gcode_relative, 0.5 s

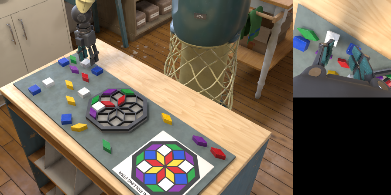R 489 -462 77, 0 1 -100, 23 97 1, 55. Base. Camera 1649 229 987, -71 -25 -66, -32 95 -1

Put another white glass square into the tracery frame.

G91 G1 X-22.9 Y-29.0 Z-7.9 A-0.2 B0.2 C-4.4 S54.6
